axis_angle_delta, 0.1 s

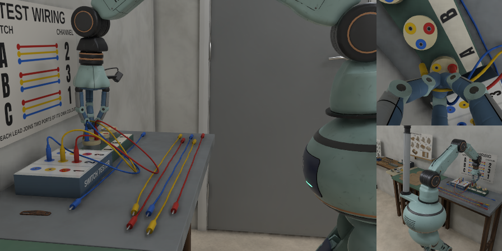R 604 -51 98, 5 0 -100, -50 87 -2, 0, tips 0 -6 147, 4 5 149, -5 3 149. Base. Camera 224 885 308, 13 -97 -22, -99 -14 0

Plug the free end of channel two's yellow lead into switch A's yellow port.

position: 0.5 0.0 -0.8; rotation: -0.51 -0.81 -0.29 0.6; gripper: 1.6; thumb: 0.0 1.4 -0.8; index: -1.9 -1.4 -1.4; middle: 2.0 -1.2 -1.4
base: 0.1 0.0 0.0
